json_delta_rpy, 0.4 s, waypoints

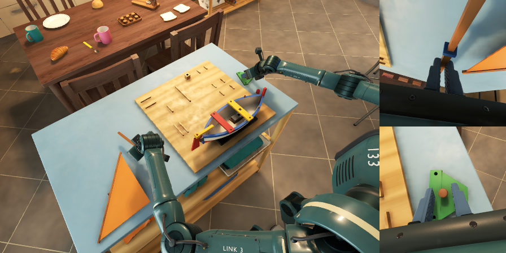R 715 -295 30, 64 -9 -76, -13 -99 1, 30. L 655 376 66, 58 10 -81, -24 97 -5, 9. Base. Camera 171 444 820, 48 -32 -82, -60 -80 -4

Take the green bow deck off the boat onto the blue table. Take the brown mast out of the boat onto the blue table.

{"right": {"position": {"x": 0.1, "y": 0.0, "z": 0.1}, "rotation": {"roll": 0.0, "pitch": 0.0, "yaw": 0.1}}, "left": {"position": {"x": 5.2, "y": 14.6, "z": -45.1}, "rotation": {"roll": 3.7, "pitch": -2.9, "yaw": -3.0}, "grip": 0.00}, "base": {"forward": -0.4, "left": 0.3, "turn_left": 0.0}}
